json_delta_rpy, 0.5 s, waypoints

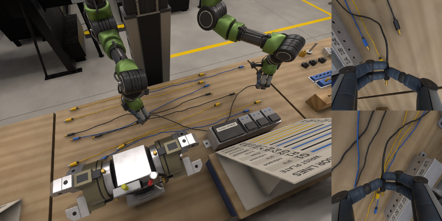R 398 -192 91, 30 12 -95, 81 49 32, 1, tips 0 -17 127, 12 1 131, -12 2 132. L 412 416 93, 17 -10 -98, -85 49 -20, 2, tips 0 9 127, 12 -9 131, -12 -10 131. Base. Camera 757 -206 691, -52 18 -84, 35 94 -1

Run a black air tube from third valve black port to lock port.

{"right": {"position": {"x": 11.4, "y": 43.4, "z": 16.8}, "rotation": {"roll": -2.3, "pitch": 6.5, "yaw": 37.3}, "grip": 0.00, "thumb": {"thumb_x": 0.0, "thumb_y": 9.3, "thumb_z": -4.2}, "index": {"index_x": 0.0, "index_y": -10.3, "index_z": -7.5}, "middle": {"middle_x": 0.0, "middle_y": -11.4, "middle_z": -8.5}}, "left": {"position": {"x": 2.1, "y": -108.8, "z": 17.1}, "rotation": {"roll": 0.4, "pitch": 1.7, "yaw": -36.1}, "grip": 0.00, "thumb": {"thumb_x": 0.0, "thumb_y": -8.2, "thumb_z": -4.3}, "index": {"index_x": 0.0, "index_y": 10.5, "index_z": -6.5}, "middle": {"middle_x": 0.0, "middle_y": 11.5, "middle_z": -7.5}}, "base": {"forward": 0.1, "left": 0.0, "turn_left": 0.0}}
